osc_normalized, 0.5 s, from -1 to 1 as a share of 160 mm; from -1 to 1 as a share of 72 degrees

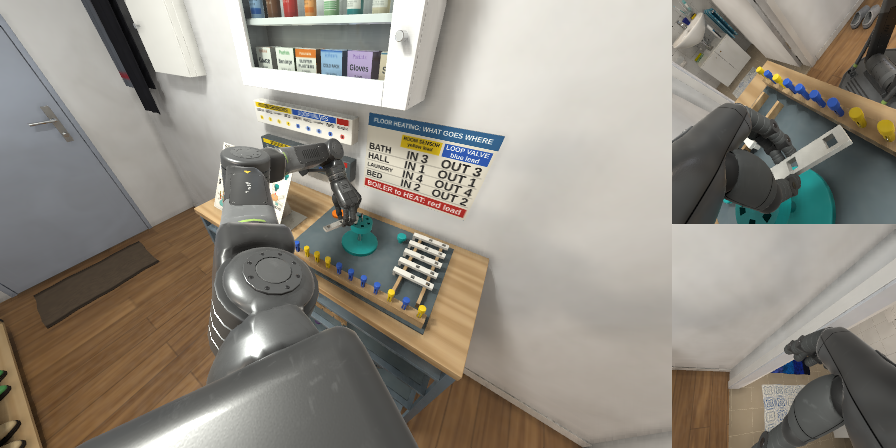R 540 -176 609, -1 0 -100, 100 0 -1, 96, tips 15 -12 123, 21 106 124, 4 106 125, -13 107 122, -28 104 102. L 295 590 158, 0 -3 -100, -12 99 -3, 15, tips 15 -32 124, 23 -62 125, 6 -62 125, -10 -43 56, -22 -42 51. Base. Head 65 40. Camera 27 80 637, 32 69 -65, 90 -43 0

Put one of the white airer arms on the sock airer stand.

[-0.002, -0.001, 0.001, 0.000, 0.000, 0.000, -1.00, 0.000, 0.000, 0.000, 0.000, 0.000, 0.000, 0.000, 0.000, 0.000, 0.000, 0.000, 0.000, 0.000, 0.000, 0.000, 0.004, -0.002, -0.069, -0.002, -0.004, 0.005, 0.99, 0.000, 0.000, 0.000, 0.000, 0.000, 0.000, 0.000, 0.000, 0.000, 0.000, 0.000, 0.000, 0.000, 0.000, 0.000, 0.000, 0.000, 0.000, 0.000, 0.000]
